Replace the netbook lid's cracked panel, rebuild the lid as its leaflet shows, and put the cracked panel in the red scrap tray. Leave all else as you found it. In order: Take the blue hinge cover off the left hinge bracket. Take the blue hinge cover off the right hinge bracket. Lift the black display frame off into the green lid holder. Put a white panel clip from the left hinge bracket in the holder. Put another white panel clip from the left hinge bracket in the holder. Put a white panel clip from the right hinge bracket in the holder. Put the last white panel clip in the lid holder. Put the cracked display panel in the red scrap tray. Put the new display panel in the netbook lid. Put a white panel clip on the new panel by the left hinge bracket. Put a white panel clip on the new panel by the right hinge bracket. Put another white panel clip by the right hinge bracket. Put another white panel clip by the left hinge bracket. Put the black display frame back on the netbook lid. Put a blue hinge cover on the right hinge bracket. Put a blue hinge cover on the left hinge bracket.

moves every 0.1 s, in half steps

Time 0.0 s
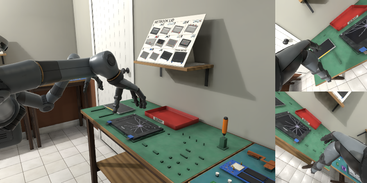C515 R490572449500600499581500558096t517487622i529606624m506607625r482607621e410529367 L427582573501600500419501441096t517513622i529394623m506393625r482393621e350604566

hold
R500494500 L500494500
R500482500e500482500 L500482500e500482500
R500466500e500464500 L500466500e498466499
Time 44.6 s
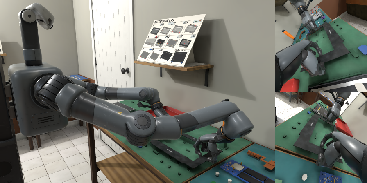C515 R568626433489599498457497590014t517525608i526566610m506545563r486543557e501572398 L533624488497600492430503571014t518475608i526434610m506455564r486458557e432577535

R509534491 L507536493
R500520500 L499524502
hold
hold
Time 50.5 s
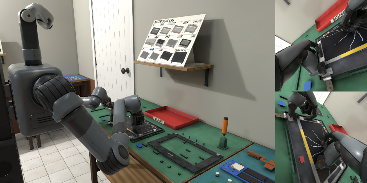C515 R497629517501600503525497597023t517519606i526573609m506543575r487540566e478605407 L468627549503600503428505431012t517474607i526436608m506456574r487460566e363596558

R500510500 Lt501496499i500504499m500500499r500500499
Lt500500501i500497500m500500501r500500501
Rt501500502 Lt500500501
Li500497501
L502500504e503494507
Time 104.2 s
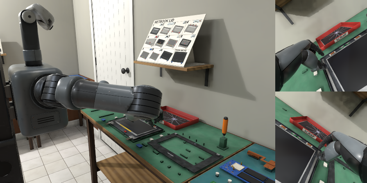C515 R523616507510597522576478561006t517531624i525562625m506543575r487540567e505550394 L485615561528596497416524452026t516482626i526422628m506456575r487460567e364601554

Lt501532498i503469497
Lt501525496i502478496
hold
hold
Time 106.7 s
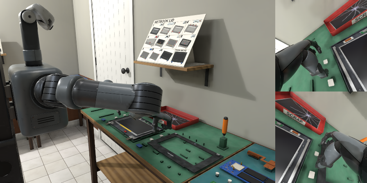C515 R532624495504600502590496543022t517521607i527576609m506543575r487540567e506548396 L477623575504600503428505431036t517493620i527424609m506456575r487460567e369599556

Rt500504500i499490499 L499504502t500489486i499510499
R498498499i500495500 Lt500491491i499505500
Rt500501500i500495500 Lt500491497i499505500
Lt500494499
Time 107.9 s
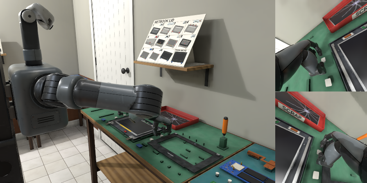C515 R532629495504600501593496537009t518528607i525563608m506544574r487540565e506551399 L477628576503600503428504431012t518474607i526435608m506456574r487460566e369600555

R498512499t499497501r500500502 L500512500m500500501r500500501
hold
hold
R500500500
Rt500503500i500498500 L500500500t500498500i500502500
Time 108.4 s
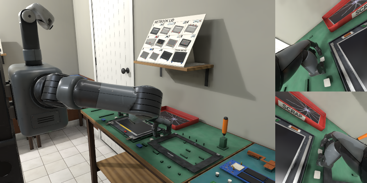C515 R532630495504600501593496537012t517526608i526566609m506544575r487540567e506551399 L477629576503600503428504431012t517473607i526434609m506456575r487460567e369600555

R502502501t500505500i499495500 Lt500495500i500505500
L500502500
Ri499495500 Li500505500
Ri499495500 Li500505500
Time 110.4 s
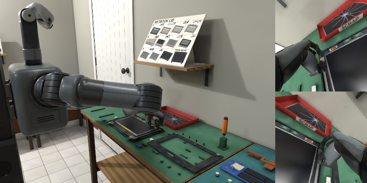C515 R525625508504600501591496541003t517531608i525557610m506545565r487542559e508552410 L488624563503600503428504430003t517469608i525443610m506456566r487458559e381600553

Lt502488495i499511493m500499498r500500498
Rm500500498r500501498
hold
hold
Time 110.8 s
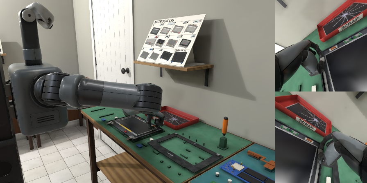C515 R525625508504600501591496541003t517531608i525557610m506545564r486543557e508552410 L488624563503600503428504431003t517469608i525443609m506455565r487458558e381600553

R500506500500498500500 L500506500t502487494i499512493m500500499r500499499
R502510501 L502512501
R502510501 L502512501
R500508500 L500508500
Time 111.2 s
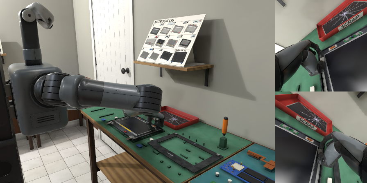C515 R525627508504600501591496542003t517531608i525557610m506545563r486543556e508553410 L488626563503600503428504431003t517469608i525443610m506455564r486457557e380601553

R497506498 L497504498
R495502496 L495502496
R497506498 L497504498
R500508500 L501506498
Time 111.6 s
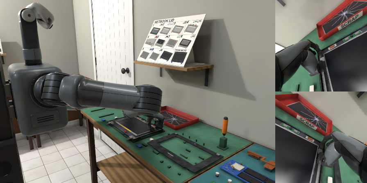C515 R525627508504600502591496542003t517531608i525557610m506545563r486543556e508553410 L487626563503600503428505430003t517468608i525442610m506455564r486457557e380601552

R500510500 L501508498
R502514501 L500510500
L500508500
L500506500499498502500
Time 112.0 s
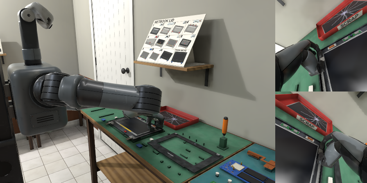C515 R525627508504600502591496542004t516531608i525557609m506545563r486543556e508553410 L487627563503600503428505430003t517468608i525442610m506455564r486457557e380601552

hold
R500512500 L500506500
hold
R500506500
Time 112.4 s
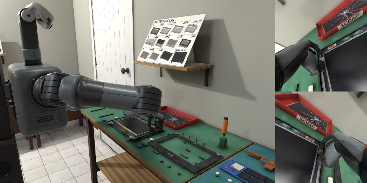C515 R525627508504600502591496542004t516531607i525557609m506545563r486543556e508553410 L487627563503600503429504430003t517468608i525442610m506455564r486457557e380601552

R500500500
R500490500
R500482500
hold
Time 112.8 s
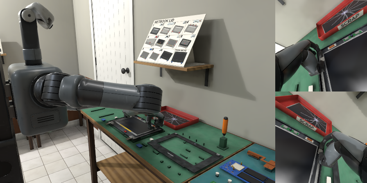C515 R525625508504600502591496542003t516531608i525557610m506545563r486543556e508552409 L488627563503600503429504430003t517468608i525442610m506455564r486457557e380601552

hold
R501500498 L501506498
hold
hold
R502506501
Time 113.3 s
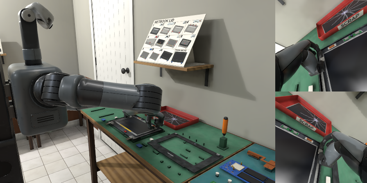C515 R525625508504600502591496542003t516531608i525557610m506545563r486543556e508552409 L488627563503600503429504430003t517468608i525442610m506455564r486457557e380601552

R503512502
R503512502500502500500
R502510501
R497506500
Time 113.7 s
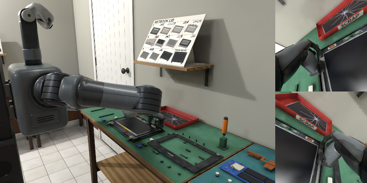C515 R525627508504600501591496541003t516531608i525557610m506545563r486543556e508553410 L488627563503600503429504430003t517468608i525442610m506455564r486457557e380601552

R494502498
R497504498 Lt502488495i499513492m500500499
R502506501e501498506
R502510501e501498506 L500506500
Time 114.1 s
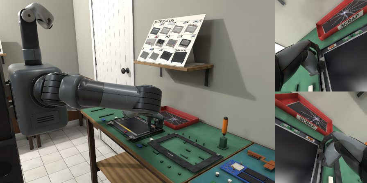C515 R524628508504600502591496541003t516531608i525557610m506545563r486543556e508553410 L488627563503600503429504430003t517468608i525442610m506455563r486457557e380601552

R502510501
R502506501t504513494i499487492
hold
hold
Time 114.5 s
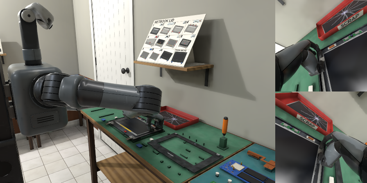C515 R524628508504600502591496541003t517531608i525557610m506545563r486543556e508553411 L488627563503600503429504430003t517468608i525442610m506455563r486457557e380602552

Rt502507497i500493496 L500504500t501494497i499507496
R503502500t499500500i500499500 Lt500499500i500501500
Rt500499500i500501500 L500502500t500501500i500499500
Rt500498500i500502500 Lt500502500i500498500
Rt500497500i500503500 Lt500503500i500497500
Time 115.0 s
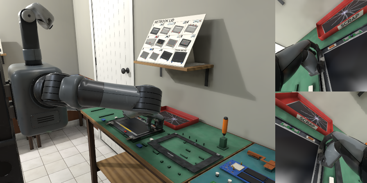C515 R525628508504600501591496541005t517530608i525558609m506545563r486543556e508553410 L488627563503600503429504430004t517469608i525442610m506455563r486457557e380602552

R500498500t500496500i500504500 L500498500t500504500i500496500
R498482499t500493501i501508500m500499504r500498504 L497482500t500506500i501492500m500501504r500501504
R495464489500498500500t501496500m500500506r500497506 L487464501t500503500m500502507r500501505
R488462459t501500500m500501507r500498507 L458464504m500502508r500501505
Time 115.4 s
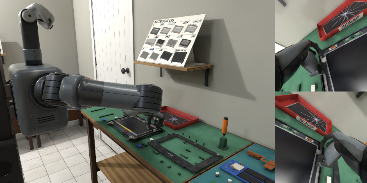C515 R524625507504600501591496542014t517524608i526565609m506544567r487541560e508551409 L486623563503600503429504430012t517474608i526434610m506456566r487458560e380601553

R480472429m500500506r500499506 L424472510501502498500i500499499m500500507r500501505
R476486414m500500505r500500504 L409486511m500499505r500501504
R477498415m500499504r500500503e482476423 L411500510r500501504e408492501
R483514438 L437514506
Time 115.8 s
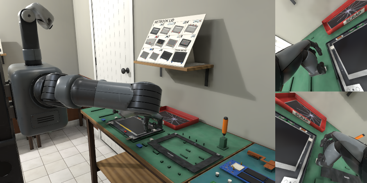C515 R520621490504600502591496542013t517526608i526566610m506544573r487540566e505546392 L468620565504600503428505431013t517474608i526434609m506456574r487459565e362600553

R492522467500498500500 L465520504m500500501
R498518486 L485516504
R501508496
hold
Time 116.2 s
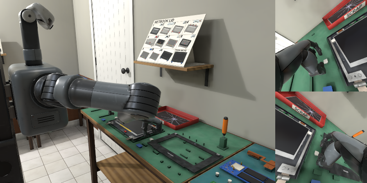C515 R519624486504600502590496543013t517526608i526566610m506544574r487540566e503547388 L464623566504600503428505431013t517474608i526434609m506456575r487459566e356600552

hold
R499512502 L500514500
R500526503500502500500 L502528501500498500500
R500528500 L502528501
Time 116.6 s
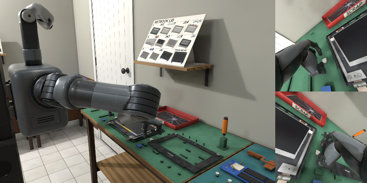C515 R518627486504600502591496542013t517526608i526567610m506544574r487540566e504549389 L464626566503600503429505430013t517474608i526434609m506456575r487459566e356601552

R500522500 L500522500
R500512500 L498514499
hold
hold
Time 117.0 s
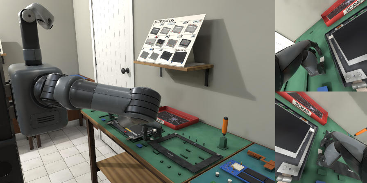C515 R518630486504600502591496542013t517526608i526567610m506544574r487540566e504550390 L464629566503600503429505430013t517474608i526434609m506456575r487459566e355601551

R500502500t500502500i500496500 Lt501497500i500503500
Rt500505500i500494500 L500500500t500495500i499505500
R500502500 L500502500
Ri500494500 Li500505500
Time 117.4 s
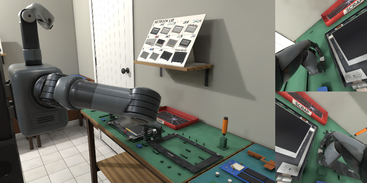C515 R519630486504600502591496542006t517530608i525561610m506544574r487540566e504551390 L464629566503600503429505430006t517470608i525438609m506456575r487459566e355601551

Ri500494500 L500500500i499505500
Ri500494499 Lt500499500i499505500
Rt500497500i500499499 Lt500498500i499505500
Rt501502498i500496497m500500499r500500499 Lt501500499i500501499
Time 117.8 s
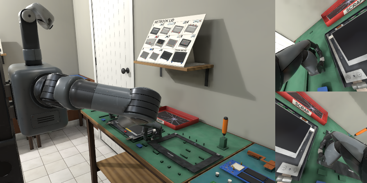C515 R519630486504600502591496542004t517530608i525557609m506544574r487540566e504551390 L464629566504600503429505430003t517469608i525442610m506456575r487459566e355601551

Rm500500498r500500498 L500500500t501497498i500503498m500500498r500500499
R500496500t500504498i499496498m500500497r500500497 L500496500m500500497r500500498
R500484500t500504499i500495498m500500497r500500497 L500484500t500495498i499505498r500500497
R496472502t500505499i499494498m500500497 L501472496m500500497r500500497
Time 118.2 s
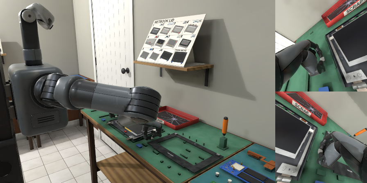C515 R519628486504600502591496542004t517530607i525556609m506544571r487540563e504550389 L464627566504600503429505430003t517469607i525443609m506456572r487459564e355601551

R479470512t501506498i500493497m500500497r500501498 L505470476t501494498i500506497r500500497
R464474523t501508497r500501498e508496523 L510474455m500500497
R452484532t501509497i499492496m500500498r500501498e512502538 L515486442t501493497i499507496r500499498
R448496534 L516496437
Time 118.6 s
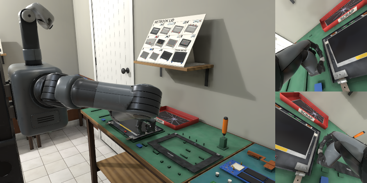C515 R510623491504600502591495542004t517530608i525556610m506544568r487542561e505549394 L466623555504600504429505430003t517469608i525443609m506456569r487459561e360603550

R456504527t501510496i499491495m500500498r500500498 L513504451t501491497i499508496m500500498r500499498
R471508516 L509508467
R487508508t501511495i499489493m500500498r500500498 L503506482t501490496i499509495m500499498r500500498e507500500
Lt501489495i499510494m500499498
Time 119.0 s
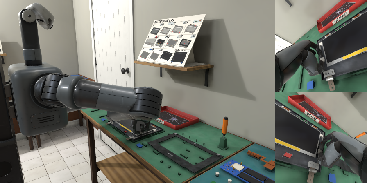C515 R505625495504600502591496542004t517530608i525556610m506544566r487542559e506552399 L468624549503600504429505430003t517469608i525443609m506456567r487458559e363605549

Rt502512495i499488493m500501498r500501498 L500500500
Rt502513494i499488492 Lt502488494i499512493m500500498r500499499
hold
R502506501 L502506501
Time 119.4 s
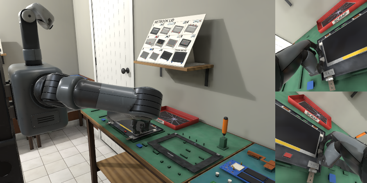C515 R505625495504600502591496542004t517530608i525556610m506545565r486542557e506552399 L468624549503600503429505430003t517469608i525443609m506455565r487457558e363604549

R502510501 L503512502t502487494m500500499r500500498
R502510501 L502514501
R500508500m500500499r500500499 L500510500
R497506498 L497504498498500499500
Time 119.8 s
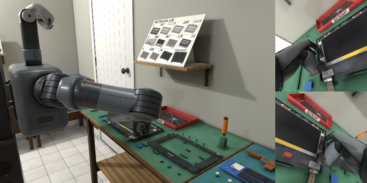C515 R505627495504600502591495542004t517530608i525556610m506545564r486542557e506554400 L468626549504600503429505430003t517469608i525443609m506455564r486458556e363605549

R495504496 L495504496
R498504499 L498504499
R500506500 L500506500
R500510500 L500506500
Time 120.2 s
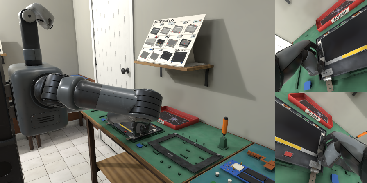C515 R505628495504600502591496542004t517530608i525556610m506545564r486542556e506554400 L468627549504600503429505430003t517469608i525443610m506455564r486458556e362605548

R500508500 L500506500
L500506500
L500506500
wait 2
Rt501507497i499493496 Lt501494497i499507496
R501504498t499500500i500499500 L500504500t500500501i500501500
Rt500499500i500501500 Lt500501500i500499500
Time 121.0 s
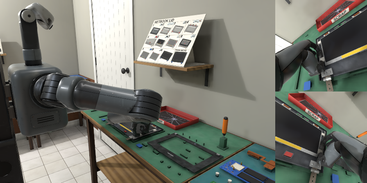C515 R505628495504600502591495542004t517530608i525556609m506545564r486542556e506555400 L468627549504600503429505430003t517469608i525443610m506455564r486458556e362605548

Rt500498500i500502500 Lt500502500i500498500
Rt500497500i500503500 Lt500503500i500497500
R501500498t500496500i500504500 L500498500t500504500i500496500
R501484498t500493500i501513501m500499504r500499504 L501482498t500509501i501490500m500501504r500501504
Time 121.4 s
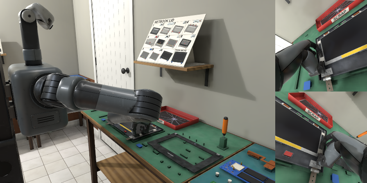C515 R505628495504600502591496542009t517526608i525559609m506545564r486542557e506555400 L468627549504600503429504430008t517472608i525439609m506455564r486458556e362605548

R506466495502496501500t501489499i502519500m500499507r500498506 L506466495500504500500t501511499i501486500m500500506r500502506
R520462480502484501500t500492500i501514500m500498508r500498508e493456455 L522462479499516502500t501509500m500500506r500503507
R536468464500472500500t500497500i500506500m500500506 L537470465499528502500t501504500m500500506r500501506
R548482453500466503500t500501500m500500504r500500504 L547484455500534500500t500501500i500498499m500500505r500500504
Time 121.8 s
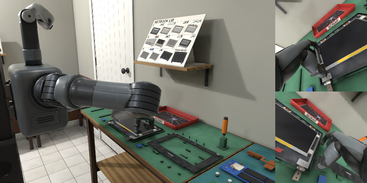C515 R510621489503600503583496555025t517518608i526574609m506543572r487540565e504547391 L474620544503600502419504441024t518481608i526426610m506456572r487460564e368604550

R552496451500464503500m500501503 L552494451498536499500r500499503
R552500451500464503500 L552498451497536500500m500500502
R552500451500466503500r500500501 L549500452497536500500r500500501
R552500451500466503500 L549500452496536499500e543488509
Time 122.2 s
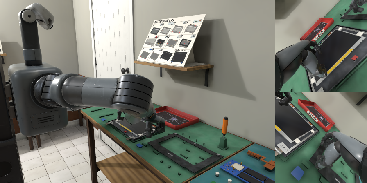C515 R522621478500600503566498575023t517519607i526574609m506544575r487540566e497539376 L485620533503600499406502466024t517481607i526426609m506456574r487460567e378603551

R551500450500464503500 L551500453496534499500
R551500450500464503500 L551498453498534499500
R551500453500466503500 L551498453498536499500
R548500458500470500500e495466504 L546500457497532500500
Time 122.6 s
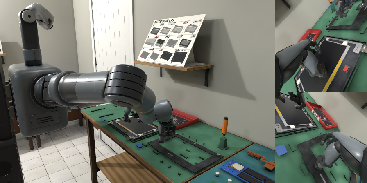C515 R533621468497600503544499590023t517519607i526574609m506544575r487540567e493532372 L496620522502600498400501492024t517481607i526426609m506456574r487460567e389600552

R544498460500472500500e498472506 L541500460497528500500
R541498460499472502500e503490507 L540500462497528498500
R541500460499470502500e505504506 L542500462497528498500
R542502459499468502500 L545500458497530500500
